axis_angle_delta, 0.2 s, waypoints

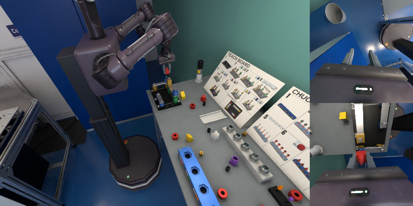R 416 108 175, 0 -1 -100, -100 -5 0, 27. L 322 534 142, -1 0 -100, -43 -90 0, 46. Base. Camera 180 -795 707, 10 74 -66, 97 -22 -11

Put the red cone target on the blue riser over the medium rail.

right position: 0.0 2.3 -1.5; rotation: 0.11 -0.12 -0.99 1.4; gripper: 0.0
left position: 0.0 -0.1 0.0
base: 0.0 0.0 0.0
